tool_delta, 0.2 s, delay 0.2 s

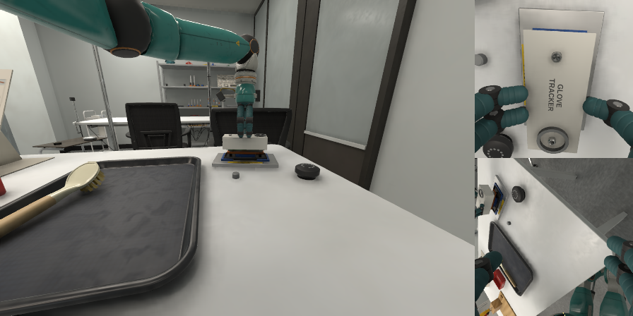R 369 -37 128, -47 77 44, 56 64 -52, 109, tips 0 -64 145, 12 63 146, -12 62 147. L 23 93 519, 0 100 -6, 6 6 100, 51, tips 0 37 135, 12 -32 131, -12 -31 131. Base. Head 22 17. Camera 923, 0 29 96, 100 0 0

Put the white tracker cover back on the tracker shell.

R500500500500500500501t500500500i500500500m500499500 L500501508500500500485t500493498i500505498m500506498 B500500500 E501500
